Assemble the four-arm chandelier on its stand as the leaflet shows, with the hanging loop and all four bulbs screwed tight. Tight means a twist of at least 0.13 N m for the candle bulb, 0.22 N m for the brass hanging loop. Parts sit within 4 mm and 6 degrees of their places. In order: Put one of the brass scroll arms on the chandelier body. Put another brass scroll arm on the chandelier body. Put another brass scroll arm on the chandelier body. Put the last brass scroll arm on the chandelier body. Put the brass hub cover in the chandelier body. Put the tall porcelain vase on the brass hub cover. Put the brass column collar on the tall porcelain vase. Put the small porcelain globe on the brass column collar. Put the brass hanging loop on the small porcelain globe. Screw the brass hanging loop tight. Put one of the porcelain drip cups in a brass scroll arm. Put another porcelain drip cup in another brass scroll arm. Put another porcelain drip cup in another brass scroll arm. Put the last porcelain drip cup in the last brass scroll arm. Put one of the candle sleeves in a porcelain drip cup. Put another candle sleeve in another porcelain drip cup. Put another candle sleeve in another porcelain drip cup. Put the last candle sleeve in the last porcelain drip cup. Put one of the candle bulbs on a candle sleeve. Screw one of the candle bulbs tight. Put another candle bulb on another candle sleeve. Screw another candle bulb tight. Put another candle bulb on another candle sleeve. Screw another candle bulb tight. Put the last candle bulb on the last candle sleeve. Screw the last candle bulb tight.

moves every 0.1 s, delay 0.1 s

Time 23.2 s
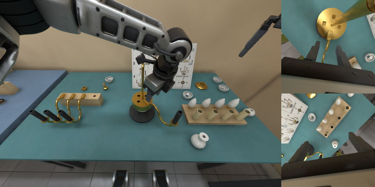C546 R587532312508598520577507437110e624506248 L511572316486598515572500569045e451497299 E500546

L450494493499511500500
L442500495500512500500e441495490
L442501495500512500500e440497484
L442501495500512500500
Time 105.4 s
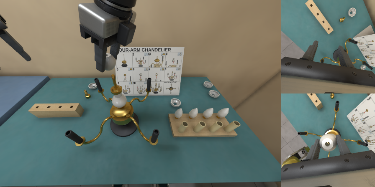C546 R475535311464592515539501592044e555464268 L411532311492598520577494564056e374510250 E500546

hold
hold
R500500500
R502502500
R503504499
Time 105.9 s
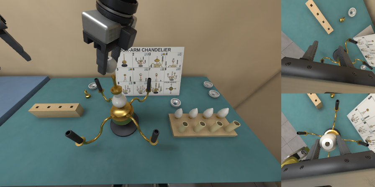C546 R476536311464592515538500592044e555464268 L411532311492598520577493564056e374510250 E500546

R503505499
R502505499
R501505500500501499500
R500505500
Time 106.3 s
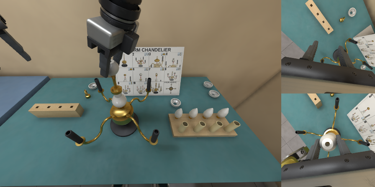C546 R477538311464592515539500592044e555464268 L411532311492598520577493564056e374510250 E500546

R500505500
R500505500
R500505500
R500504500
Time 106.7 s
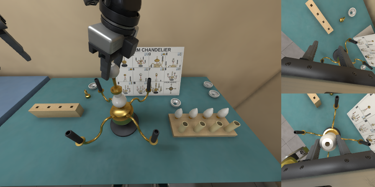C546 R477541311465592515539500592044e554464268 L411532311492598520577493564056e374510250 E500546

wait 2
R500500500
hold
R500504500
R500512500
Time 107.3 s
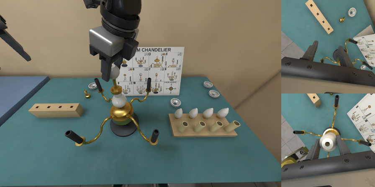C546 R477542311465592515539500592044e554465269 L411532311492598520577493564056e374510250 E500546

R500518500
R500519500
R500517500
R500513500
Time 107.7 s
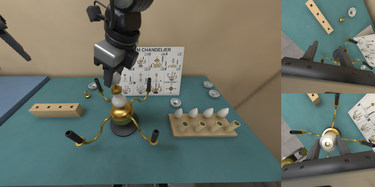C546 R477548311465592515539500592044e552466270 L411532311492598520577493564056e374510250 E500546

R500508500501500500520
hold
hold
hold
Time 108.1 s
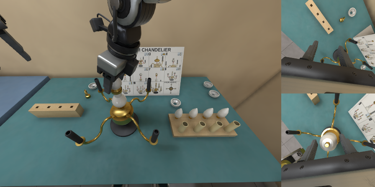C546 R477552311465592516539499592064e551466271 L411532311492598520577493564056e374510250 E500546

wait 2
R501489500 L500505504500493499494
R503477499500499500500 L500512508500486497500
R506469499500497500500 L500519513500478495500
R512467499502495498500 L500525517500471494500
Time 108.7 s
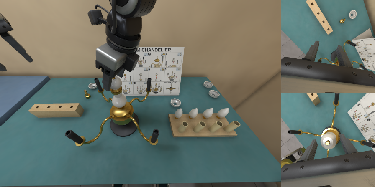C546 R477547311465592516539499592064e553465269 L411535313492598519569492572050e374511251 E500546

R528475500505486494500 L500527519500467493500
R542485500508477491500 L500528519500467493500e503499509
R551494500510472490500 L501528520500467494500
R553498500510470489500e547512500 L501527520500466495500
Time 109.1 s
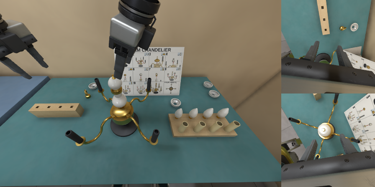C546 R489536311469594515518490598064e565464266 L411547321493599515528487595050e376511255 E500546

R553499500509470488500e552522507 L500528519500466495500
R553499501508470488500e551527508 L500528520500467495500
R554499502508469488500e548530504 L500528519500467495500
R554499501507469487500e542529498 L500528519500466495500
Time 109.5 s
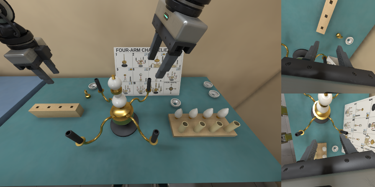C546 R512535311477596517471477593064e588472267 L411559330494599511476488596050e378511261 E500546

R554499500506469487500e536525491 L500527519500466495500
R553499501505469487500e532522487 L500527519499466496500
R553499501505469487500e529522485 L500527519499466497500
R553498501504469487500e528523484 L500528520499466497500
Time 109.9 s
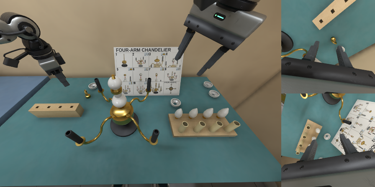C546 R536534311487598518428478566064e605484264 L411571338497600507430492571050e382512269 E500546

R554498500503468487500e525523484 L500528520499466497500
R554498500502468487500e522523484 L500528519499467497500
R554499501501469487500e520524484 L500527519499467498500
R553498501501469487500e517523485 L500527519499466498500
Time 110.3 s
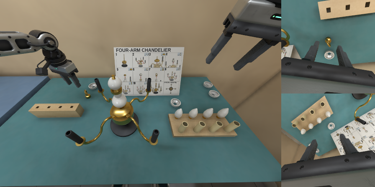C546 R560534311496598519403492523064e616495257 L411584347498600504404497527050e387515279 E500546

R550498501500470488500e514521486 L500526519499468499500
R545498500499473489500e511518487 L500524517499471499500
R534499500499480491500 L500518512499478499500
R522499501500487494500 L500511508499486500500
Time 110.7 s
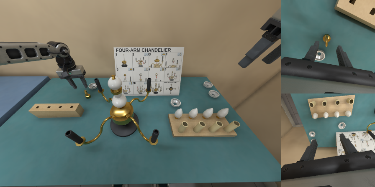C546 R581533312505598519403509479064e623504250 L411595355500600501402500478050e395521287 E500546

R511499501500494497500 L500505504500494500500
hold
R500500500500500499500 L499500500500500500500
hold
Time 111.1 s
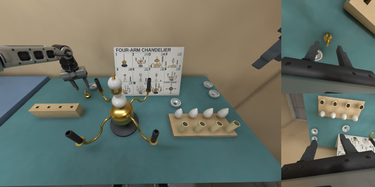C546 R587532312507598520407514467064e624507249 L411599357500600500406500466050e397523290 E500546

hold
L501508499500500500484
L501517499500499500500
L501523499500498500500
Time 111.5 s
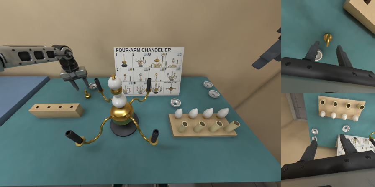C546 R587532312508598520407514467064e624507249 L411600357500600500406500466036e397523290 E500546

L501525500
L501522500501499500500
L501516500
L500508499
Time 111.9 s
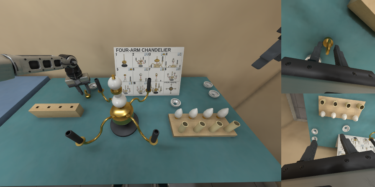C546 R587532312508598520407514467064e624507249 L412610357500600500407500464034e398528291 E500546

hold
hold
L500500501500500500466
hold
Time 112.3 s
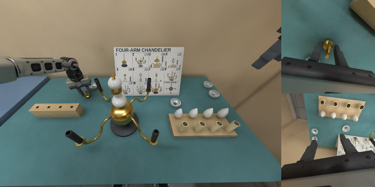C546 R587532312508598520407514467064e624507249 L412612357500600500407500463034e398529291 E500546

hold
hold
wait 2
L500489499
L501477499500499500500
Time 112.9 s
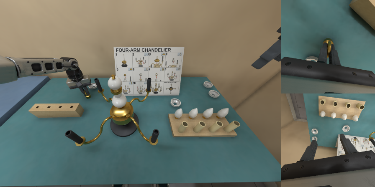C546 R587532312508598520407514467064e624507249 L412612357500600500407500463007e399529291 E500546

L504462497500498500500
L509452495500496500500
L513448492500494500500
L516448489499494500500e497471491
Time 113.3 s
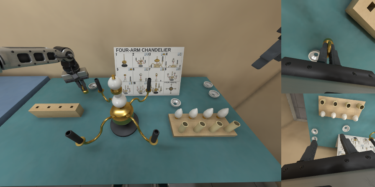C546 R587532312508598520407514467064e624507249 L414597356500600501408500460007e396521288 E500546

L517448488499493500500
L517448489499492500500
L517448489499493500500
L518448489500493500500
